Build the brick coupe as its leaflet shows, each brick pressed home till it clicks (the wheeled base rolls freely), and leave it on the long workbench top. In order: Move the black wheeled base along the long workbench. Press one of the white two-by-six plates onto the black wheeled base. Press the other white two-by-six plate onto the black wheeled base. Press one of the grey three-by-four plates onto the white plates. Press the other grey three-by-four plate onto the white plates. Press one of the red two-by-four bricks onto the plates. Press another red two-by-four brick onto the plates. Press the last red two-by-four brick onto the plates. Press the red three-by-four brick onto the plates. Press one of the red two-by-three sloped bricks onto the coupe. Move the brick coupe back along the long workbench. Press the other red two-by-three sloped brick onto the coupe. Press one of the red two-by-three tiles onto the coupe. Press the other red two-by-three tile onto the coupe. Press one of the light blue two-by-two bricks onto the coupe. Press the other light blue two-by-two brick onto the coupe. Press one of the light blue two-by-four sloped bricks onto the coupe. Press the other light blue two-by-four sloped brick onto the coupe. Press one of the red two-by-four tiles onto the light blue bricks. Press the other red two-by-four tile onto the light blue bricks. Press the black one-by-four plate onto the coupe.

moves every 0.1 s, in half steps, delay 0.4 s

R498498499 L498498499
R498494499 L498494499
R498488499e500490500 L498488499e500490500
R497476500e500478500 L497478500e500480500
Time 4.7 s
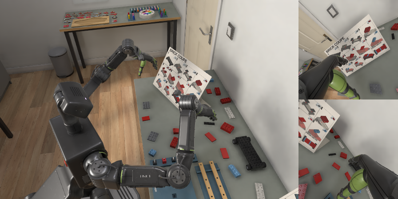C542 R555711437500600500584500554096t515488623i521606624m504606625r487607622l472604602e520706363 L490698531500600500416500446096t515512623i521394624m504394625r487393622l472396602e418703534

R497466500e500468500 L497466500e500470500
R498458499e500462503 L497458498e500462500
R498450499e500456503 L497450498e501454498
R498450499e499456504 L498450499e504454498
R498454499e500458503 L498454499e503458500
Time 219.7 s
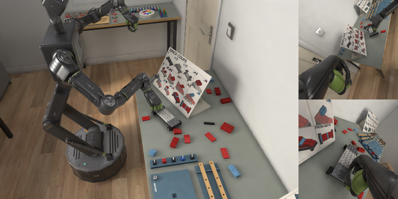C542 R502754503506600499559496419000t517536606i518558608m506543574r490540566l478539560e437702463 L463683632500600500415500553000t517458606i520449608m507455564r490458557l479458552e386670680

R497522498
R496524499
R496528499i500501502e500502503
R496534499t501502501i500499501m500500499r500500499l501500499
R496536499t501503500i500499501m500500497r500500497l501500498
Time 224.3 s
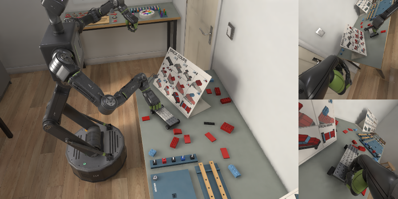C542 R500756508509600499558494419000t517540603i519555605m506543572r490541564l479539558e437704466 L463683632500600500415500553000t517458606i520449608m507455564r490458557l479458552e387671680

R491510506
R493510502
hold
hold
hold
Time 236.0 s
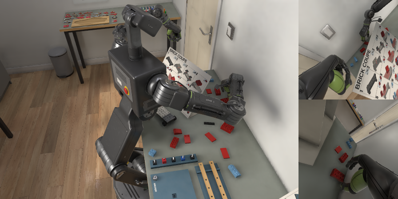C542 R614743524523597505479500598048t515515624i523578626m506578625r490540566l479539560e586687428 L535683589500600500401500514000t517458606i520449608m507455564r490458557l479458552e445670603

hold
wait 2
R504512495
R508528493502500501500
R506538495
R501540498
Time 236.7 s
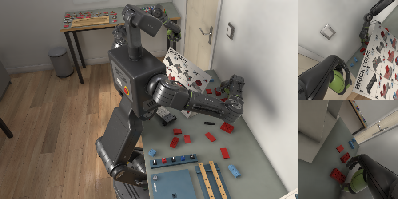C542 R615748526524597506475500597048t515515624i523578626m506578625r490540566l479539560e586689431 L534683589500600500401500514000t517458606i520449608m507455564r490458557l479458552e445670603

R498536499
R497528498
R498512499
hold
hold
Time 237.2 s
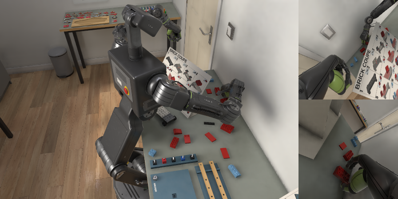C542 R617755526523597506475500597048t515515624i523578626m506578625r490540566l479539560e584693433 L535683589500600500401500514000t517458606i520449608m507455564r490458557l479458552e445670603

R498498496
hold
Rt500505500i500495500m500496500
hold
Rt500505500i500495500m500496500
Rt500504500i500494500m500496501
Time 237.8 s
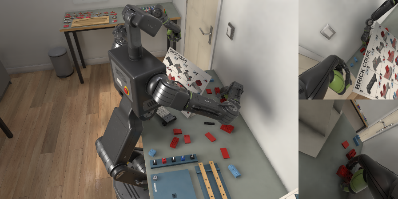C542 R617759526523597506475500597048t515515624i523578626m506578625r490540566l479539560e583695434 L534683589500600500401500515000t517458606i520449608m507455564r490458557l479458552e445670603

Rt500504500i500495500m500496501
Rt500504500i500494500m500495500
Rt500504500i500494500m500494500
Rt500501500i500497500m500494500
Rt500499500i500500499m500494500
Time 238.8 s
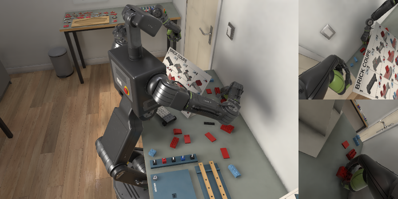C542 R616759526523597506475500597029t515522625i524566626m506566626r490540566l479539560e583695434 L534683589500600500401500514000t517458606i520449608m507455564r490458557l479458552e445670603

Rt506544479r500500497l501501498
Rr500500497l500501498
hold
Ri498475490r500501497l500500498
hold
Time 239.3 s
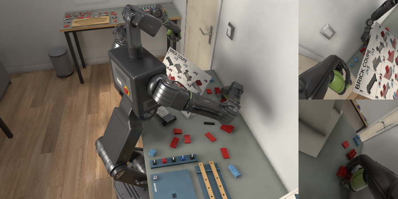C542 R616759526523597506475500597025t515526624i524565625m506566625r490540562l479539556e583695434 L534683589500600500401500515000t517458606i520449608m507455564r490458557l479458552e445670603

Rl500501498
Rr500501498
hold
hold
Rr499502499
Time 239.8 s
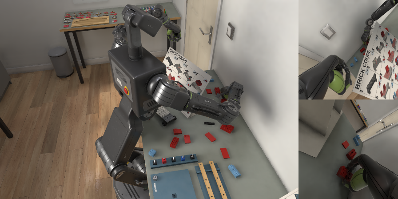C542 R616759526523597506475500597025t515526624i520566625m506566625r490541558l479540552e583695434 L534683589500600500401500514000t517458606i520449608m507455564r490458557l479458552e445670603

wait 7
Rt504544479
hold
R498490496
R497468490500502500500
R496444479500508503500
R489424462499514504500e516460449
R485412446500516507500e514452435
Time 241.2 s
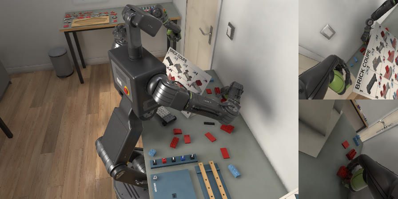C542 R616759526523597506475500597025t514526624i520566625m506566625r490543556l478541551e583695434 L534683589500600500401500514000t517458606i520449608m507455564r490458557l479458552e445670603

R487406438498518509500
R488404436498520509500
R489404439498520509500
R489404442500520510500
R488404443499520512500
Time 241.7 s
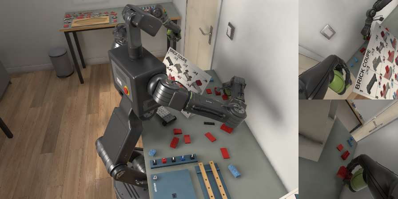C542 R614741516520598504486499599025t514526624i520566625m506566625r490543556l478541551e586686422 L534683589500600500401500514000t517458606i520449608m507455564r490458557l479458552e445670603

R488404443500520510500
R488404440500520510500
R487406438500518510500
R484406438500518510500e484456455
R484410438501520508500
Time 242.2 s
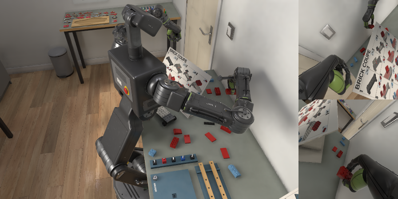C542 R611715500512599500505499600025t514526624i520566625m506566625r490543556l478541551e585675405 L535683589500600500401500515000t517458606i520449608m507455564r490458557l479458552e445670603

R484416438501518508500
R486430442501516508500t504543479i501474489
R489458454501512506500
R492482471499508504500i498477491
R495494486500504503500i493485495m498477489
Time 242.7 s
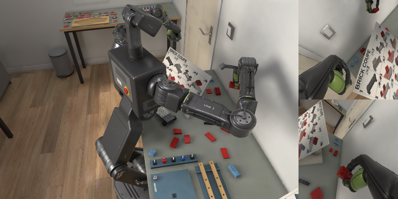C542 R607691483504600500523499597025t514526624i519566625m506566625r490543556l478541551e580664391 L535683589500600500401500515000t517458606i520449608m507455564r490458557l479458552e445670603

Rt512544480i494488496m498476488
Rt514543480i495484494
Ri496481492m501477489
B500501500
Ri495479491 B500509500
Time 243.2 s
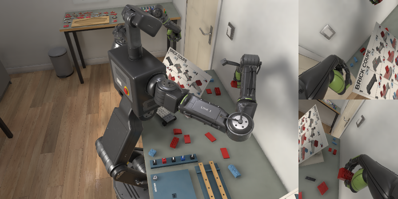C542 R605683475500600500532500595023t507526623i526562625m504567626r490543556l478541551e576660384 L535683589500600500401500515000t517458606i520449608m507455564r490458557l479458552e445671603

B499523500
B498537500
R488492516t511544479i495478491 B498545500
B498547501
B498543501
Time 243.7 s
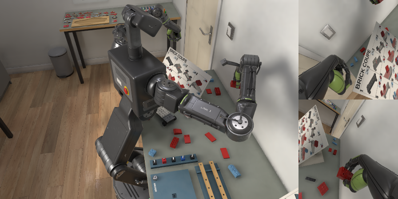C542 R604684476500600501532499595025t512526624i526564625m506566625r490543556l478541551e575660385 L534683590500600500401500515000t517458606i520449608m507455564r490458557l479458552e444670604

B498534500
B499519499
hold
hold
Rt509545479i493477491m499479490
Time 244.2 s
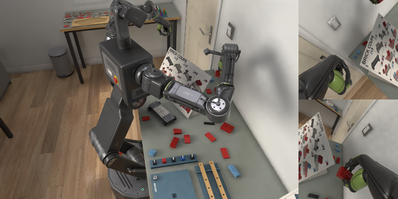C542 R589682499501600500531500595025t514525624i527564625m506566625r490543556l478541551e562660405 L519684613501600499401501514000t517458606i520449608m507455564r490458557l479458552e431670623

hold
hold
Ri496474489m502482491
hold
hold
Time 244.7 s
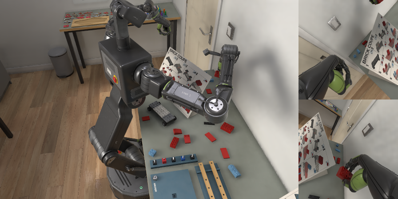C542 R589683498500600501532499595025t515525624i525565626m504565625r490543556l478541551e559660408 L519683612500600500401500515000t517458606i520449608m507455564r490458557l479458552e430671627

Rt501544479i499473489
hold
Rt497542479m500482491
hold
R497488500500498500500t496542479
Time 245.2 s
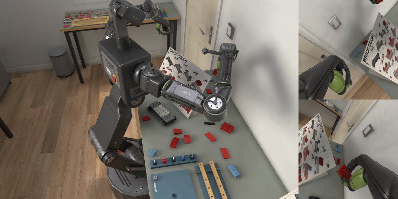C542 R588683499500600500531500595022t523527624i520565625m505564625r490543556l478541551e559660408 L518683613500600500401500514000t517458606i520449608m507455564r490458557l479458552e429670627

R497476500500494500500
R497474500500484497500t496543479
R497484498500472497500
R497492498500466497500t497543479
R498496499500464497500
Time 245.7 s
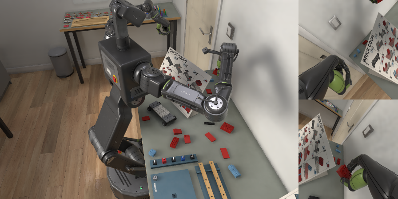C542 R588681499500600500530500595023t521526624i519565625m505564625r490543556l478541551e560660409 L518683613500600500401500514000t517458606i520449608m507455564r490458557l479458552e429670627

R498496499500462497500
R498494499500462497500
R497492498501462496500
R497494498501464496500
R497494498500464497500
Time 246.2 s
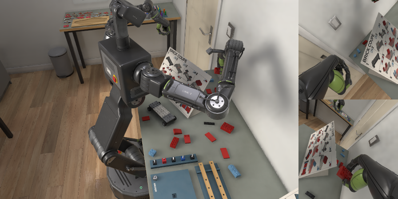C542 R588679499503600500502500600024t514526624i520565625m505565625r490543556l478541551e562660411 L518683613500600500401500514000t517458606i520449608m507455564r490458557l479458552e429670627

R498494499501462498500
R497494500502462497500
R498494499501464496500
R498494499501464496500e513492525
R497494498501462498500t509543480m499479490
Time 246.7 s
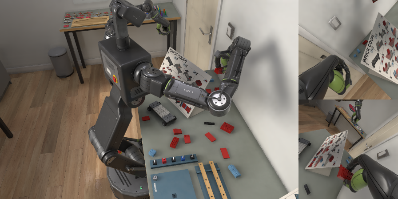C542 R588677499506600502467500594025t510526624i520565625m506566625r490543556l478541551e565661416 L518683613500600500401500514000t517458606i520449608m507455564r490458557l479458552e429670627

R497494498501464498500
R497494498502466497500
R498494499502470497500
R498496499501478498500m502480491
R498496499500486500500
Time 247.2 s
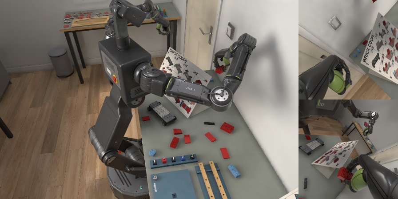C542 R588676499507600506435500576025t510526624i520565625m504566625r490543556l478541551e568661423 L518683613500600500401500514000t517458606i520449608m507455564r490458557l479458552e429670627

hold
hold
hold
hold
B499499500
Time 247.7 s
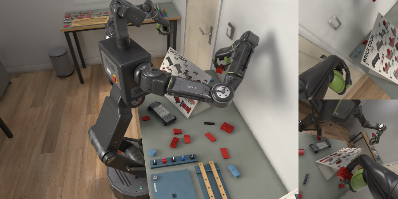C542 R588675499507599509421500561025t511526624i520565625m506566625r490543556l478541551e570661428 L518683613500600500401500514000t517458606i520449608m507455564r490458557l479458552e429670627

B493494500
B482485500
B471475500
Rt508544479m499479490 B464469500
R495498484 B463469500
B469474500
B480482500
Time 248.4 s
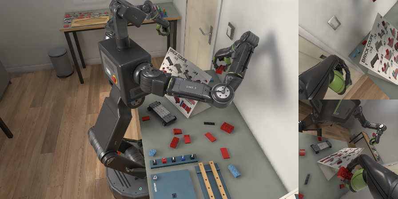C542 R587676497506599508421500561025t511526624i520565625m506566625r490543556l478541551e569661424 L517684611500600499401500514000t517458606i520449608m507455564r490458557l479458552e427670623

B492493500
hold
hold
hold
Rt509544479m499479491
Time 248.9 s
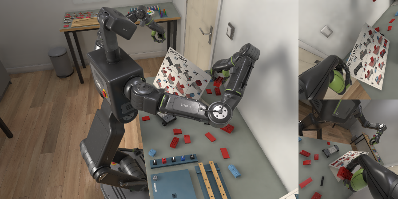C542 R579675471507599510421499561025t512526624i520565625m506566625r490543556l478541551e562661403 L509682585501600501401500515000t517458606i520449608m507455564r490458557l479458552e421671601

hold
hold
Rt506544479m502483493
hold
Rt503544479
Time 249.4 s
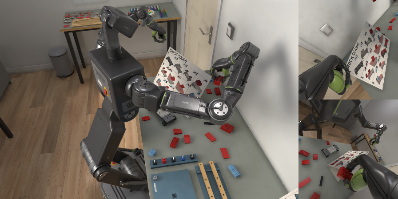C542 R580676474507599509421500561025t513525624i520565625m505566625r490543556l478541551e562661403 L510683588500600499401500514000t517458606i520449608m507455564r490458557l479458552e420670602

Rm500482492
hold
R486494499501494498500
R469490504501486498500t502544479
R450506510501478498500
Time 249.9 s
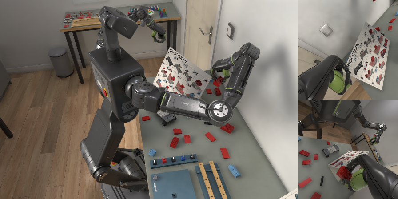C542 R580676474506599509421500561025t516525624i519565625m505564625r490543556l478541551e562661403 L510683588500600500401500515000t517458606i520449608m507455564r490458557l479458552e420670601

R432536516503470500500
R426560519503466500500
R424570518503464500500
R425576516503462500500
R425578516504462501500e498532509
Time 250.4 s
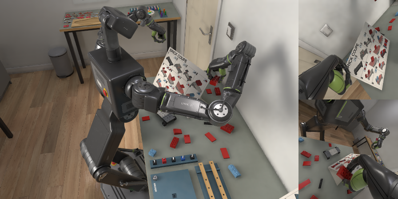C542 R574676475507599511415500553025t515525624i519565625m505565625r490543556l478541551e562662403 L510683587500600500401500514000t517458606i520449608m507455564r490458557l479458552e420670601

R424578518504462501500e499532512
R425578516504464498500e499540522
R427578517504464501500
R427578520504462501500t503544479
R429576521504462501500
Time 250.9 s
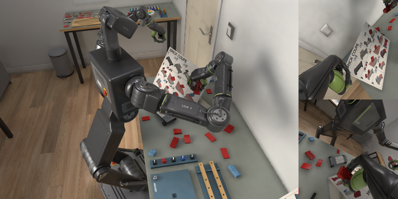C542 R553695480503599515402500520025t514525624i519565625m505565625r490543556l478541551e561671404 L510683587500600500401500514000t517458606i520449608m507455564r490458557l479458552e420670601

R427576520504464501500
R427578517504464501500
R430576517504462501500
R432572516504464501500
R436568514502466501500t505543480m500480490e486538552
